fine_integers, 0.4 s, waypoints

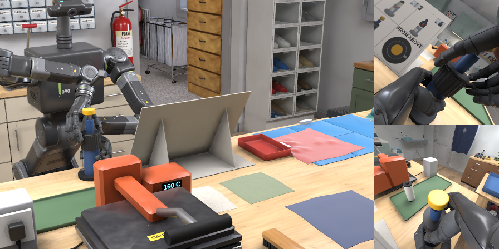R 502 -159 990, 48 13 -87, 26 -97 0, 78, tips 15 1 125, 21 93 126, 4 93 126, -12 93 122, -28 94 107. L 505 -164 910, 51 -81 -29, -85 -53 -1, 44, tips 15 -18 124, 21 -76 125, 4 -79 125, -11 -80 122, -27 -76 109. Base. Camera 1957 -901 1539, -74 59 -31, 62 78 0
50174,-15893,99011,-29435,-3911,-7883,7763,1528,61,12455,2135,9321,12562,362,9326,12586,-1223,9318,12152,-2802,9395,10741,50539,-16388,91049,18766,-10464,14011,4442,1549,-1843,12390,2070,-7637,12517,427,-7933,12484,-1144,-8027,12192,-2692,-7620,10893,0,0,0

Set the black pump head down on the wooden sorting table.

50171,-15754,98843,-29455,-3964,-7820,7742,1548,48,12460,2136,9330,12555,361,9312,12584,-1223,9332,12152,-2798,9410,10735,50393,-16393,90658,18793,-10393,13916,2949,1466,-5495,11201,2016,-5738,12107,417,-6738,12141,-1153,-7529,12116,-2643,-7238,10899,1,-3,2
